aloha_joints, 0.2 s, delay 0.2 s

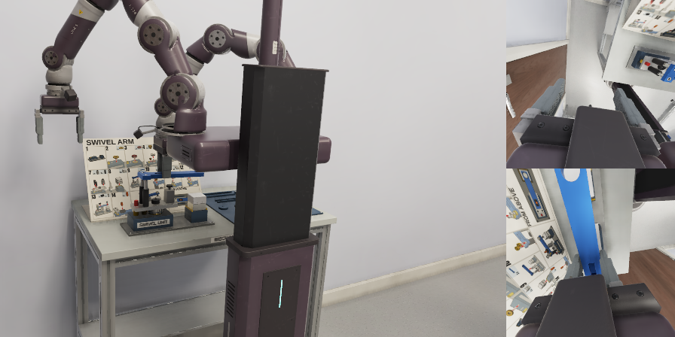R joints -55 34 35 82 1 29 143, 299 153 182, 0 1 -100, -100 -1 0, 34. L joints 54 26 0 120 -1 34 -53, 268 475 312, 0 1 -100, 0 -100 -1, 94. Torso joints 852. Base. Camera -1060 650 551, 83 -52 -23, -51 -86 7
[0.937, 0.450, -0.004, 2.096, -0.010, 0.595, -0.929, 1.00, -0.955, 0.600, 0.606, 1.422, 0.018, 0.505, 2.502, 0.36, 0.852, 0.000, 0.000, 0.000]

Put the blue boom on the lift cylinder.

[0.937, 0.449, -0.004, 2.098, -0.010, 0.594, -0.929, 1.00, -0.958, 0.676, 0.619, 1.380, 0.006, 0.469, 2.517, 0.23, 0.852, 0.000, 0.000, 0.000]
